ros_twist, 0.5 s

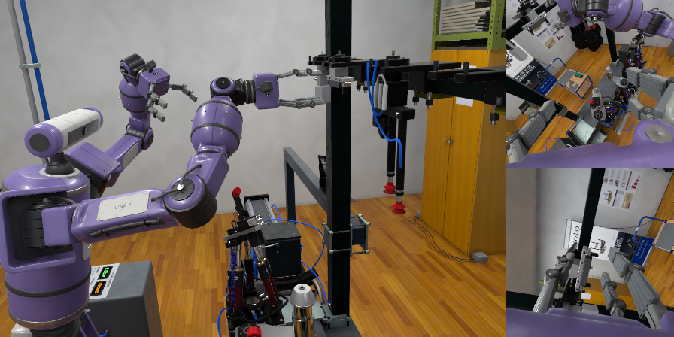R 738 -37 1609, 100 -1 0, 0 1 -100, 60. L 358 220 1554, 64 -54 -54, -72 -68 -17, 128. Camera 448 -1118 1718, 9 95 -29, 99 -12 -6

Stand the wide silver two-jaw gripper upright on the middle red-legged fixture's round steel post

right_twist: {linear: {x: 0.050, y: -0.001, z: 0.005}, angular: {x: 0.00, y: 0.00, z: 0.00}}
right_gripper: {position: 0.060}
left_twist: {linear: {x: 0.000, y: 0.000, z: 0.000}, angular: {x: 0.00, y: 0.00, z: 0.00}}
left_gripper: {position: 0.128}
